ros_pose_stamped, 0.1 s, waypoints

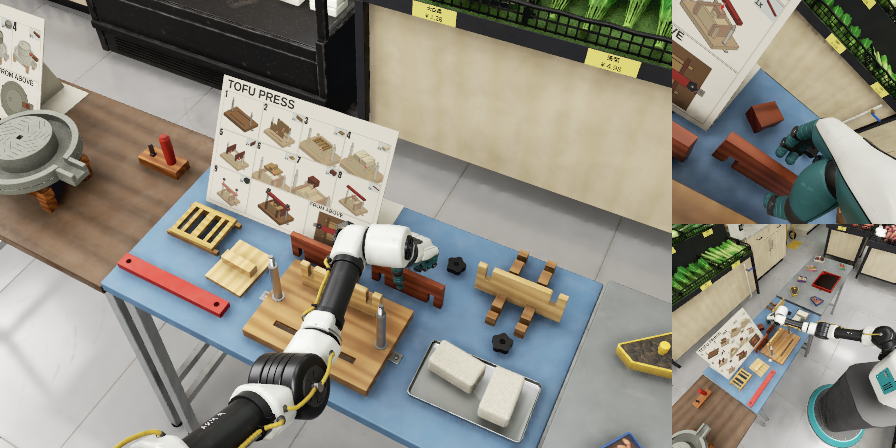R 544 -630 62, -6 1 -100, 77 -63 -5, 42, tips 15 18 124, 24 76 126, 6 75 125, -10 40 64, -22 40 58. Base. Camera -286 -413 1228, 64 -6 -76, -15 -99 -4
pose: {position: {x: 0.5436, y: -0.6300, z: 0.0618}, orientation: {x: -0.904, y: -0.427, z: 0.026, w: 0.016}}
gripper: {position: 0.0423}
thumb: {thumb_x: 0.0151, thumb_y: 0.0183, thumb_z: 0.1245}
index: {index_x: 0.0242, index_y: 0.0758, index_z: 0.1257}
middle: {middle_x: 0.0061, middle_y: 0.0753, middle_z: 0.1252}
ring: {ring_x: -0.0100, ring_y: 0.0402, ring_z: 0.0637}
little: {little_x: -0.0216, little_y: 0.0400, little_z: 0.0580}
base: {forward: 0.0000, left: 0.0000, turn_left: 0.000}

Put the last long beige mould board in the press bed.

pose: {position: {x: 0.5436, y: -0.6300, z: 0.0741}, orientation: {x: -0.904, y: -0.427, z: 0.024, w: 0.019}}
gripper: {position: 0.0422}
thumb: {thumb_x: 0.0152, thumb_y: 0.0184, thumb_z: 0.1245}
index: {index_x: 0.0241, index_y: 0.0766, index_z: 0.1256}
ring: {ring_x: -0.0100, ring_y: 0.0402, ring_z: 0.0657}
little: {little_x: -0.0213, little_y: 0.0402, little_z: 0.0583}
base: {forward: -0.0002, left: 0.0001, turn_left: 0.000}
